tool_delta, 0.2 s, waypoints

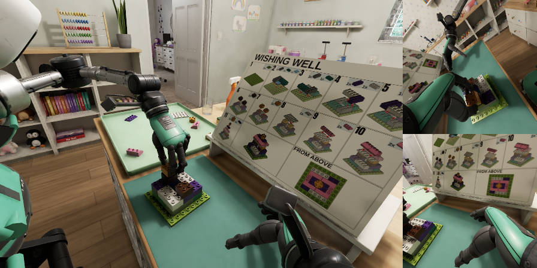R 108 328 232, -49 72 50, 72 0 70, 96, tips 15 -12 123, 21 106 124, 4 106 125, -13 107 122, -28 104 102. L -73 307 376, 2 100 -1, -70 2 71, 26, tips 15 -26 124, 25 -66 125, 6 -67 125, -10 -43 56, -22 -42 51. Camera 393, 2 48 88, 100 -4 0

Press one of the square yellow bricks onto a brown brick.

R499501500500500500500 L500501511500500500485t503474491i498514496m500511496r500500500l500500500
